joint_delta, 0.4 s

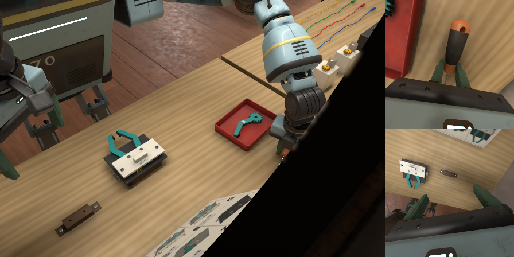R joints 134 35 -82 109 -71 101 42, 435 -131 303, 0 0 -100, 57 -82 0, 108. L joints -52 139 42 69 112 -59 -51, 582 424 15, -3 8 -100, 93 36 0, 26. Torso joints 402. Base. Camera 838 -115 688, -53 42 -74, 60 80 2

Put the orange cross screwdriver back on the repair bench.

L500500500501499501501523 B500500500
